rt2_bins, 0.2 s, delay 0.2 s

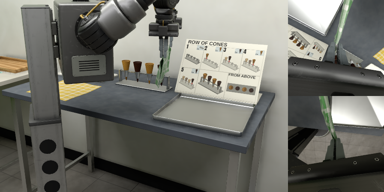R 346 -108 1129, 0 0 -100, 89 -46 0, 3. L 456 107 1130, 0 0 -100, -89 45 0, 7. Base. Camera -95 -1242 1369, 29 90 -32, 95 -30 0

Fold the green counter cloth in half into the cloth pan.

0 128 127 128 128 128 128 250 127 128 128 128 128 128 237 128 128 108
